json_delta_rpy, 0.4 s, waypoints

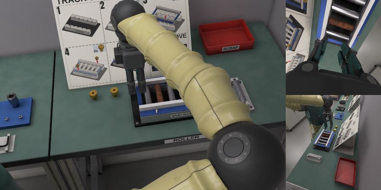R 618 61 953, 0 0 -100, -53 -85 0, 42. Camera 219 -543 1700, 38 55 -74, 77 -63 -7

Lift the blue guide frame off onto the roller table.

{"arm": {"position": {"x": 31.9, "y": -69.2, "z": 3.7}, "rotation": {"roll": -0.5, "pitch": 0.0, "yaw": 0.0}, "grip": 0.34}}
